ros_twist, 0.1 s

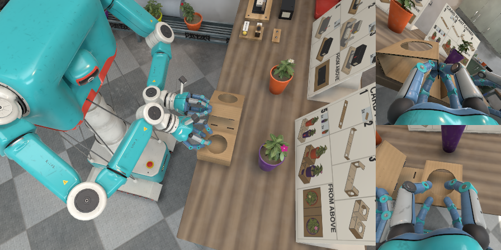R 542 -100 78, 76 10 -64, -35 -76 -54, 37, tips 0 -25 123, 24 0 123, 0 25 123, -25 0 123. L 528 16 81, 100 0 0, 0 -13 99, 0, tips 0 6 122, 8 0 123, 0 -7 122, -7 0 122. Base. Camera 647 -459 883, -19 43 -88, 96 26 -8

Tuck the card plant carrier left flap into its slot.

right_twist: {linear: {x: 0.000, y: 0.000, z: 0.000}, angular: {x: 0.00, y: 0.00, z: 0.00}}
right_gripper: {position: 0.041}
right_thumb: {thumb_x: 0.000, thumb_y: 0.000, thumb_z: 0.000}
right_index: {index_x: 0.000, index_y: 0.000, index_z: 0.000}
right_middle: {middle_x: 0.000, middle_y: 0.000, middle_z: 0.000}
right_ring: {ring_x: 0.000, ring_y: 0.000, ring_z: 0.000}
left_twist: {linear: {x: -0.002, y: -0.036, z: -0.050}, angular: {x: 0.61, y: 0.00, z: 0.01}}
left_gripper: {position: 0.000}
left_thumb: {thumb_x: 0.000, thumb_y: 0.000, thumb_z: 0.000}
left_index: {index_x: 0.000, index_y: 0.000, index_z: 0.000}
left_middle: {middle_x: 0.000, middle_y: 0.000, middle_z: 0.000}
left_ring: {ring_x: 0.000, ring_y: 0.000, ring_z: 0.000}
cmd_vel: {linear: {x: 0.000, y: 0.000}, angular: {z: 0.00}}
